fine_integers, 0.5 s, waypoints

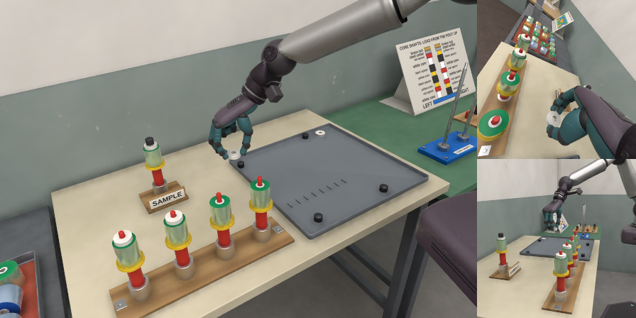R 393 489 203, 0 1 -100, 13 99 1, 27, tips 15 23 124, 24 65 126, 7 67 125, -10 42 56, -22 42 51. Base. Camera -308 597 628, 83 -14 -53, -21 -97 -7
39261,48931,20259,2013,31337,117,2748,1481,2350,12413,2398,6514,12563,654,6682,12467,-1034,4221,5575,-2205,4204,5089,0,0,0

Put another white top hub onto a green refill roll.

27385,54427,25853,2728,31306,78,1282,1604,3282,12193,2327,5956,12387,646,6369,12355,-1055,4242,5557,-2163,4205,5077,0,2,0
